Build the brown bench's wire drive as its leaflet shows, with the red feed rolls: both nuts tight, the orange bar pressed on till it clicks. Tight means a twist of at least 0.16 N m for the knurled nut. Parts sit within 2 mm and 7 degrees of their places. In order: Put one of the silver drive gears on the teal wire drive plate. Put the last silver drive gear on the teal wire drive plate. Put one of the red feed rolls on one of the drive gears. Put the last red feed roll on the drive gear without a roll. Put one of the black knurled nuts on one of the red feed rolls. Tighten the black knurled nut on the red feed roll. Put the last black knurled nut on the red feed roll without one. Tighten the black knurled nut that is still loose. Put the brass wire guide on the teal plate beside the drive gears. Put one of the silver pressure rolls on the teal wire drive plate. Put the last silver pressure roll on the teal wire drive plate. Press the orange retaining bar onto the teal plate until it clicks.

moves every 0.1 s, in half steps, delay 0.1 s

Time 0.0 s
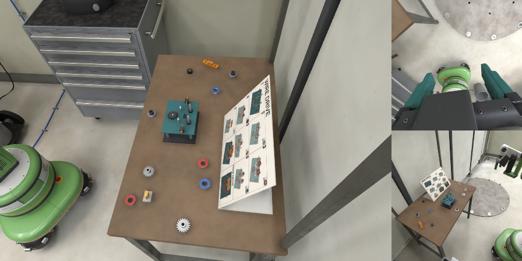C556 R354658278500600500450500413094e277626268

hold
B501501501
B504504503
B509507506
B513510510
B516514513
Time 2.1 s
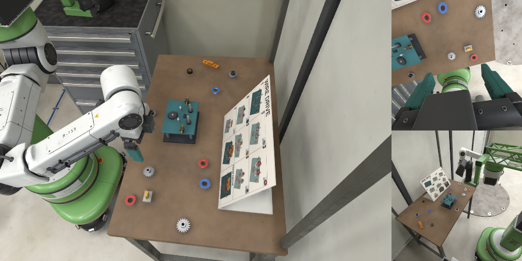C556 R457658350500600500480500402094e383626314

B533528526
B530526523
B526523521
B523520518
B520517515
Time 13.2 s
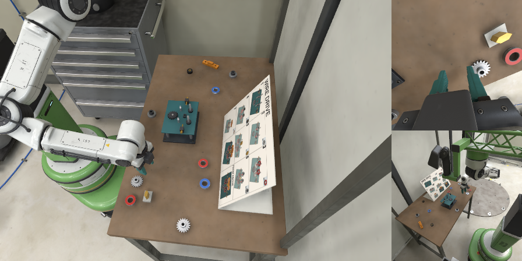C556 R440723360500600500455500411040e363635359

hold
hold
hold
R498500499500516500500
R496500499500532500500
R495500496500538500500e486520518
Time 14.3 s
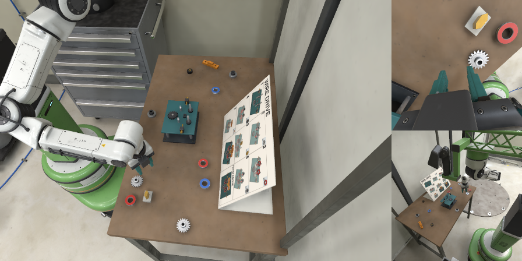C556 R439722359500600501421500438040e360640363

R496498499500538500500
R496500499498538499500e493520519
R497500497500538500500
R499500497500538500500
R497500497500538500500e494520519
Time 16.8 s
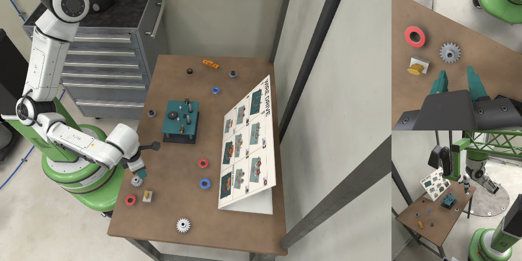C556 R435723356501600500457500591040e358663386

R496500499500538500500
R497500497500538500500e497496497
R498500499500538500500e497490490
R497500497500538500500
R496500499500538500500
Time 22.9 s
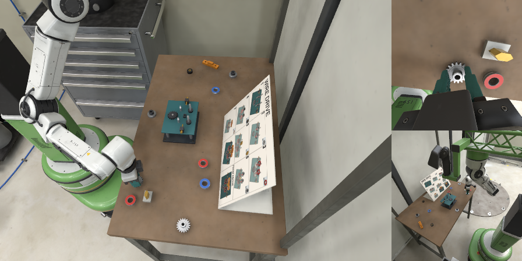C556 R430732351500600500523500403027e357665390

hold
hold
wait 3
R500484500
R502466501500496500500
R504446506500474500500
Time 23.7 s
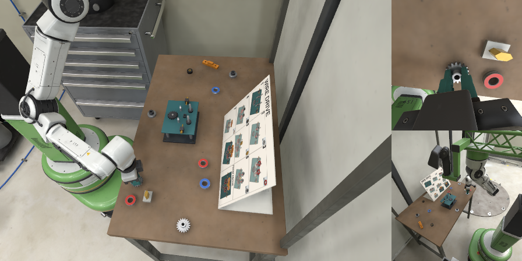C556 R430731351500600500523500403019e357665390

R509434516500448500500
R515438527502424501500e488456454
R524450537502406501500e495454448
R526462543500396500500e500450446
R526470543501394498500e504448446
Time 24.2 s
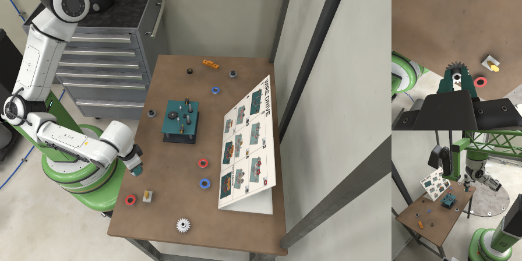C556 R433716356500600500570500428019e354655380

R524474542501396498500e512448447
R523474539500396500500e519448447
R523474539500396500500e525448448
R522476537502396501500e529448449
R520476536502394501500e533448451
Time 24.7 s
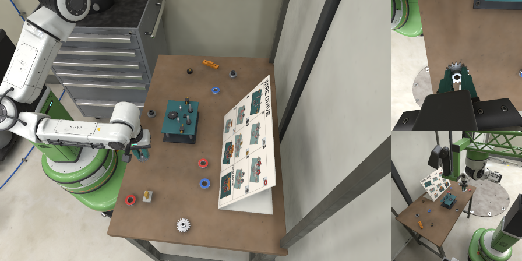C556 R440709367500600500598500518019e358641365

R520476536501394498500
R523478535501396498500
R521478534500396500500
R521478534502396501500e551454464
R521480534502396501500
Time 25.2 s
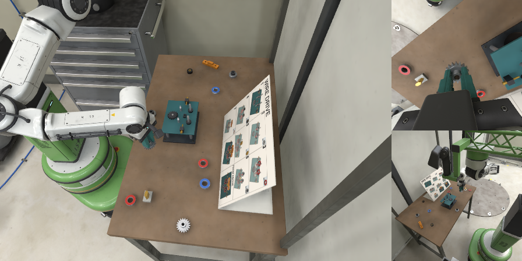C556 R446703377500600500540500592019e369626353

R521482534501396498500
R520484536501394498500
R521486539500394500500e565460476
R524488537500396500500e571468483
R523490539500396500500e572468486
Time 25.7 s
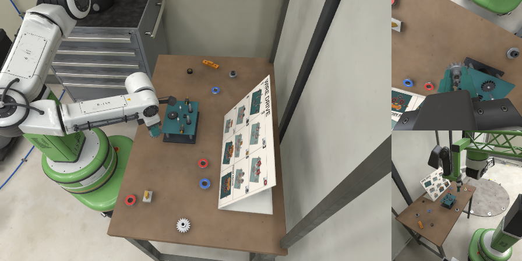C556 R451699386500600500446500584019e384614345

R523492539500394500500
R525494540502394501500
R524496542502396501500
R524498542500396500500e584476505
R525498544501396498500
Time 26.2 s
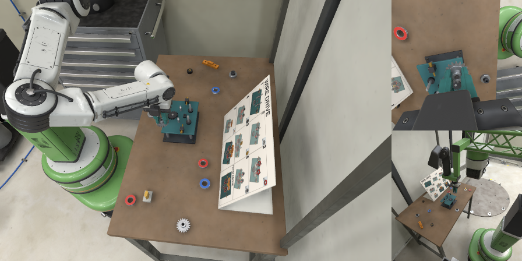C556 R458697397500600500400500503019e406605342

R527498547502396501500
R528498548500394500500
R533500552501394498500e593478526
R532500554500398500500e593484532
R534504556500414500500e590492538
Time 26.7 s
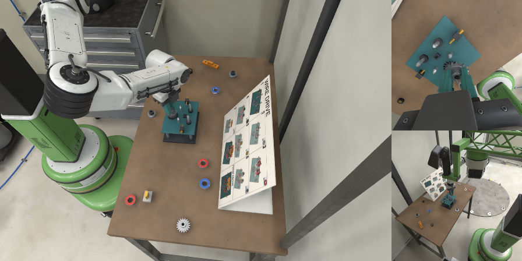C556 R466697410500600500442500418019e430598346

R532508556500434500500e580502538
R523512539500462500500e552512527
R513514522
R505510509
R501502503
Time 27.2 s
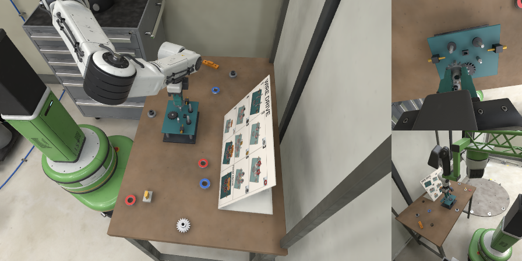C556 R472700421500600500489500401019e448599354

hold
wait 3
R500502500500504500500
R500506500500508500500
R500508500500510500500
R499508502500510500500
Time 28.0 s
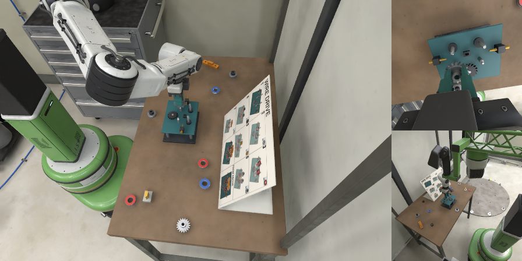C556 R473701421500600500486500401019e448601354

R499508502501510498500
R500508500501510498500
R500506500500510500500
R500506500500510500500
R500508500
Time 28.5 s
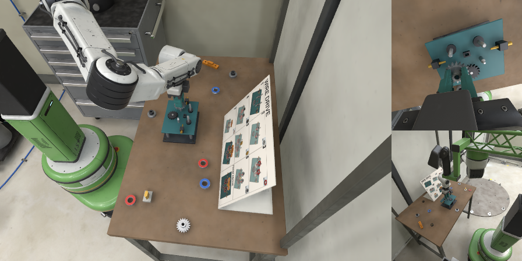C556 R473703422500600500477500403019e447604354

R500510500
R500508500
R500508500
R500506500
R499506502
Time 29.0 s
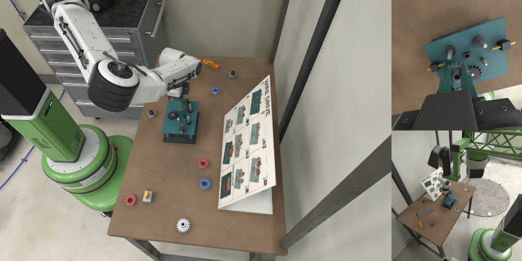C556 R473706422500600500474501403019e447606355

R499504502
R500504500
R500502500
R500502500
R500504500
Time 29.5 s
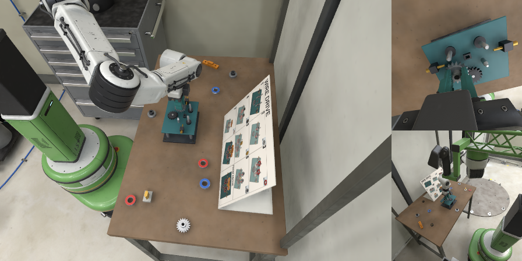C556 R473708422500600500474501403019e447607355

R500504500
R500506500
R500508500
R500510500
R500508500
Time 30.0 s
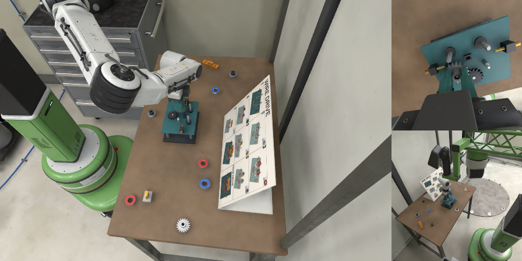C556 R473709422500600501474501403019e447608355

R500508500
R500508500
R500510500
R500508500
R500504500
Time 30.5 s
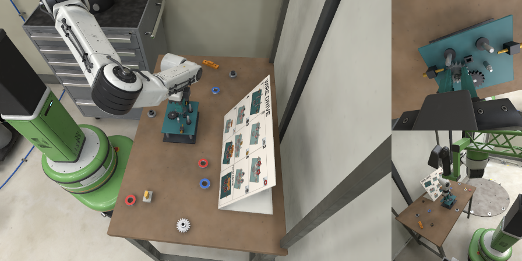C556 R473712422500600500474501403019e448610356

hold
hold
R500498500
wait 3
R500500500500500500514
R500500500500500500510
hold
hold
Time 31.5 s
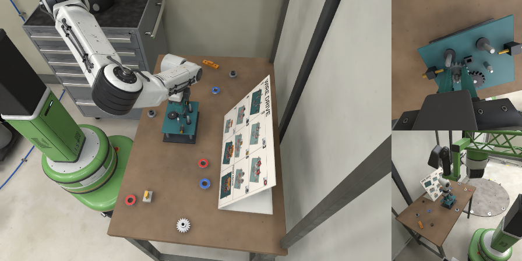C556 R473712422500600500474501403022e448610356

hold
hold
R500494500
R499480502
R500462500500502500511
R499440491
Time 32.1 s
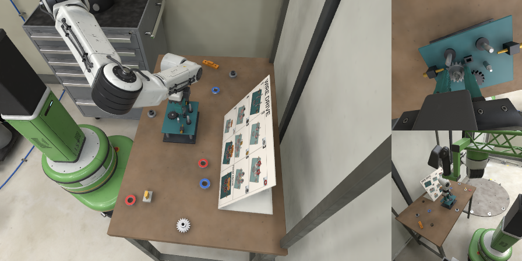C556 R473711422500600501474501403029e448609355

R500434472500506500500
R502452436500512500500e442448466
R503478406499518502500e423462461
R502496393500520500500e420474464
R502506393500522500500e421482471
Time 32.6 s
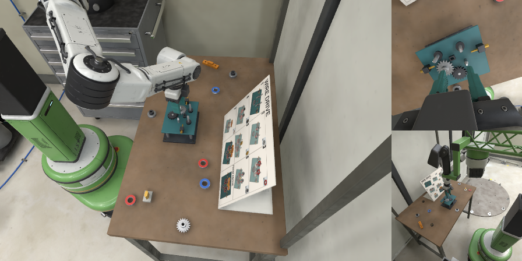C556 R473698409500600500466500406040e437596349

R500508390500524500500e427488478
R502512391500526500500e430496481
R502518391500528500500
R502524393500528500500
R501528395498528499500
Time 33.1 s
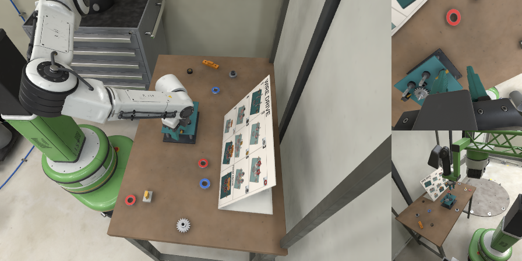C556 R474701380500600501445500416040e418594343

R503530396498528499500
R503530396500528500500
R503530396500528500500
R501532395498528499500
R503532396498528499500
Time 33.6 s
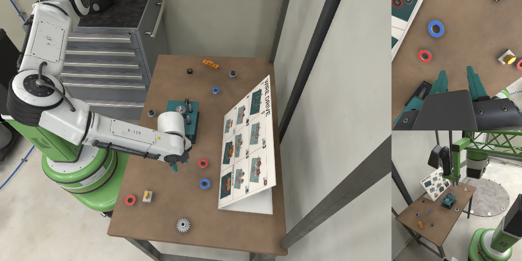C556 R474709352500600501425500433040e409601342

R503530396500526500500
R502530397500524500500
R501530399498522499500
R502528408498518499500
R503522422498514499500
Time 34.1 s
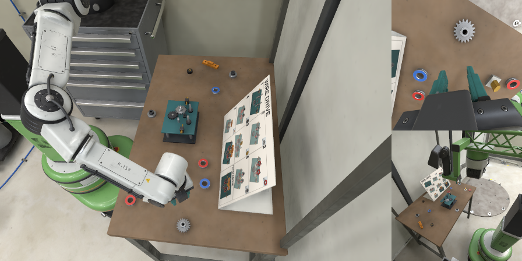C556 R474718324500600501412500453040e409612343

R503518439498510499500
R502512456498506499500
R502508473498504499500
hold
hold
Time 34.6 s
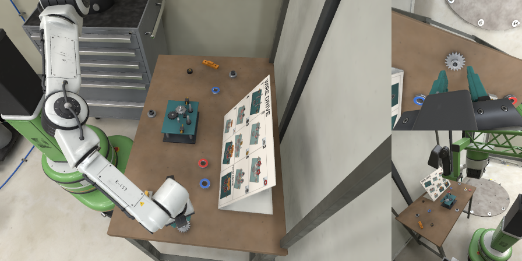C556 R475722309500600500408500461040e414620346

hold
hold
R505514498
R509528495
R508536497
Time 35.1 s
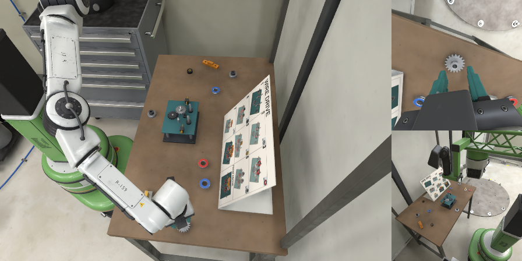C556 R475723309500600500408500461040e415621346

R503534499
R500530500
R500520500
R501510498
R500502500
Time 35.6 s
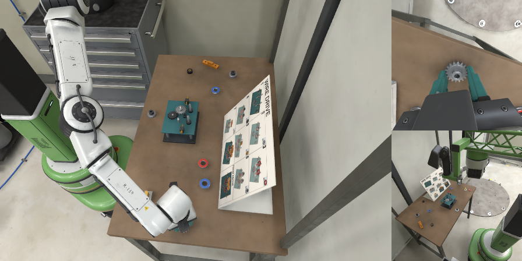C556 R476732308500600500408500461040e420628350

hold
R498498499500500500460
hold
hold
hold
hold
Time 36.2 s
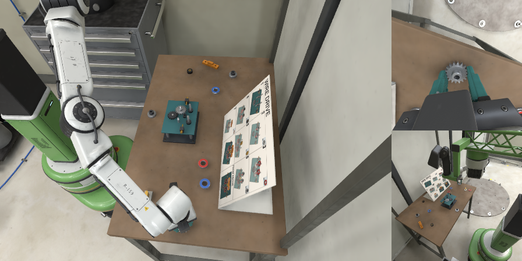C556 R476732308500600500408500461040e420629350

hold
hold
hold
hold
hold
R500484500
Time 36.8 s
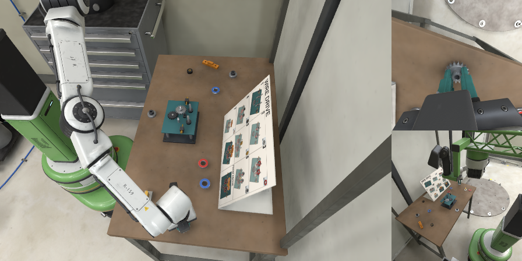C556 R476732308500600500408500461019e420629350

R501466503
R500444511500496500500
R500432528502492501500
R496436559502486501500
R494450586502480501500
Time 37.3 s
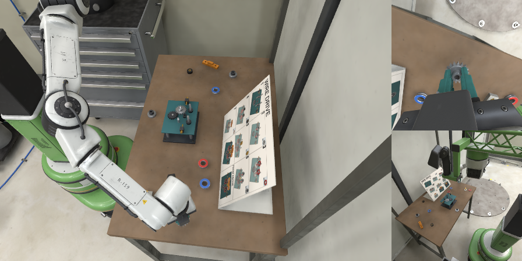C556 R476720312500600500410500457019e415620346

R493462600500474500500
R493466605502472501500
R494468607502470501500
R495466605502470501500
R495468605502468501500
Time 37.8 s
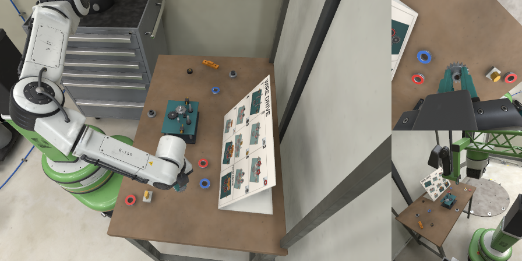C556 R474710339500600500423500436019e407604342

R495468605502468501500
R495468605500468500500
R495468604500468500500e523472503
R495468605501468503500e533478504
R495470605501468503500
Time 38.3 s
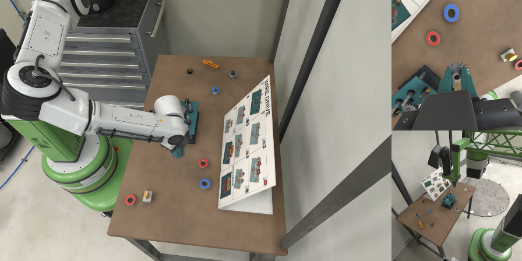C556 R473702367500600500445500417019e411594342

R495476605500470500500
R494484607500472500500
R495490605502476501500
R495498599502480501500
R495512582500484500500
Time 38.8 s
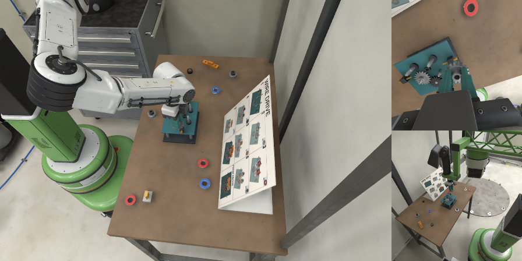C556 R472697395500600500468500405019e424591345

R495524562500490500500e543538515
R496528537
R498524516
hold
R500504500
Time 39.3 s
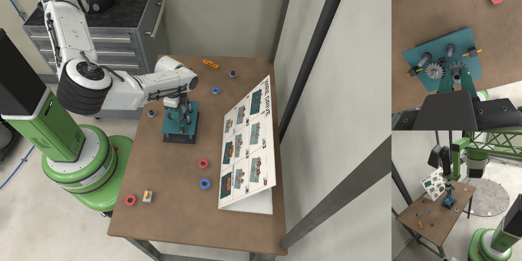C556 R471703407499600500473500404019e435599348

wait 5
R498498499
hold
hold
hold
R500502500
R500504500
